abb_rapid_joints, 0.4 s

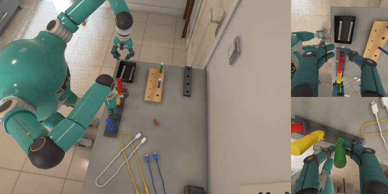R joints 145 62 -97 115 114 -78 146, 438 -89 117, 0 0 -100, 37 -93 0, 20, tips 0 -19 146, 12 18 146, -12 18 147. L joints 143 75 -87 109 -57 97 65, 435 174 195, -13 0 -99, 99 0 -13, 25, tips 0 22 145, 12 -20 146, -12 -21 146. Torso joints 330. Base. Camera 639 -433 948, -6 46 -89, 99 15 2
T_ROB_R: MoveAbsJ [144.8,62.2,-96.7,115.3,113.8,-78.0,146.3], vmax, fine, tool0;
T_ROB_R: g_MoveTo 20.2;
T_ROB_R: Set_thumb [0.0,-19.5,145.7];
T_ROB_R: Set_index [11.5,18.0,146.5];
T_ROB_R: Set_middle [-11.5,17.5,146.9];
T_ROB_L: MoveAbsJ [143.4,74.9,-87.0,108.9,-56.7,96.9,65.3], vmax, fine, tool0;
T_ROB_L: g_MoveTo 24.8;
T_ROB_L: Set_thumb [0.0,21.6,145.4];
T_ROB_L: Set_index [11.5,-20.1,146.4];
T_ROB_L: Set_middle [-11.5,-20.6,146.5];
Set_torso [330.1];
Set_base [0.0,0.0,0.0];

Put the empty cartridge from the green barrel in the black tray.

T_ROB_R: MoveAbsJ [139.6,62.6,-90.5,115.8,111.3,-81.7,102.1], vmax, fine, tool0;
T_ROB_R: g_MoveTo 1.0;
T_ROB_R: Set_thumb [0.0,0.1,136.4];
T_ROB_R: Set_index [11.5,4.0,140.7];
T_ROB_R: Set_middle [-11.5,2.2,140.3];
T_ROB_L: MoveAbsJ [143.1,74.9,-87.2,109.0,-56.9,96.6,65.3], vmax, fine, tool0;
T_ROB_L: g_MoveTo 24.4;
T_ROB_L: Set_thumb [0.0,20.9,145.2];
T_ROB_L: Set_index [11.5,-19.6,146.5];
Set_torso [332.0];
Set_base [0.0,0.1,0.0];
